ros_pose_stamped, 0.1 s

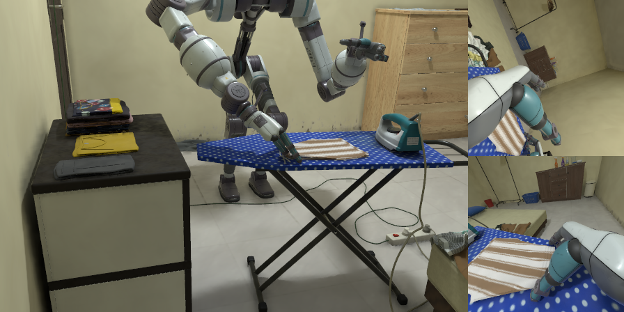R 916 -157 594, 2 64 -77, 100 -3 0, 86, tips 22 -14 152, 22 130 153, 8 54 93. L 755 170 904, 52 -84 14, -85 -50 16, 119, tips 21 13 152, 30 -130 154, 6 -130 154. Camera 2141 -718 1082, -89 27 -36, 28 96 2
right_pose: {position: {x: 0.9164, y: -0.1568, z: 0.5945}, orientation: {x: -0.675, y: -0.653, z: -0.245, w: 0.239}}
right_gripper: {position: 0.0856}
right_thumb: {thumb_x: 0.0221, thumb_y: -0.0140, thumb_z: 0.1518}
right_index: {index_x: 0.0217, index_y: 0.1297, index_z: 0.1527}
right_middle: {middle_x: 0.0081, middle_y: 0.0542, middle_z: 0.0933}
left_pose: {position: {x: 0.7547, y: 0.1700, z: 0.9036}, orientation: {x: 0.596, y: -0.271, z: 0.627, w: 0.421}}
left_gripper: {position: 0.1190}
left_thumb: {thumb_x: 0.0213, thumb_y: 0.0135, thumb_z: 0.1519}
left_index: {index_x: 0.0299, index_y: -0.1296, index_z: 0.1536}
left_middle: {middle_x: 0.0058, middle_y: -0.1301, middle_z: 0.1545}

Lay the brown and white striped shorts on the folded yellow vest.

right_pose: {position: {x: 0.9165, y: -0.1567, z: 0.5940}, orientation: {x: -0.675, y: -0.653, z: -0.245, w: 0.238}}
right_gripper: {position: 0.0806}
right_thumb: {thumb_x: 0.0211, thumb_y: -0.0105, thumb_z: 0.1529}
right_index: {index_x: 0.0217, index_y: 0.1262, index_z: 0.1537}
right_middle: {middle_x: 0.0081, middle_y: 0.0542, middle_z: 0.0931}
left_pose: {position: {x: 0.7549, y: 0.1699, z: 0.9035}, orientation: {x: 0.597, y: -0.271, z: 0.627, w: 0.421}}
